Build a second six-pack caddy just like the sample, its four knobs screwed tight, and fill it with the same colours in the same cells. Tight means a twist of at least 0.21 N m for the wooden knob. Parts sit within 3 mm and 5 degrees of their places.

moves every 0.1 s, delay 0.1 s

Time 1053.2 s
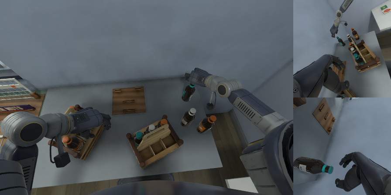C560 R566656369526571565407500538044t514517624i524576625m506576625r490540566l479539559e609600260 L455630290500600500421500439042t515482624i524425625m506425625r490459566l479460560e414618215 E494560

Re470532487
Re467531489
Re467527492
hold
Re492505499
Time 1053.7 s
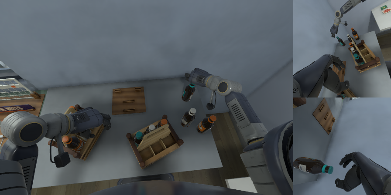C560 R566656369526571565407500537044t514517624i524576625m506576625r490540566l479539559e592618253 L455630290500600500421500439042t515482624i524425625m506425625r490459566l479460560e414619215 E494560

hold
hold
hold
R500499500
R499499501 B499500500
R498499502 B497499500
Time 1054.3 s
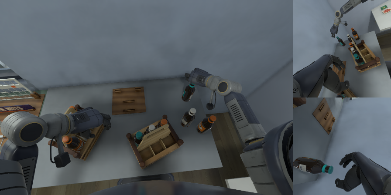C560 R566656370527571565407500538044t514517624i524576625m506576625r490540566l479539559e591618253 L455630290500600500421500439042t515482624i524425625m506425625r490459566l479460560e414618214 E494560

R498499503 B495499500
R498499503 B494498500
R498499504 B494498500
R498499506 B493498500
R497500508 B491498500
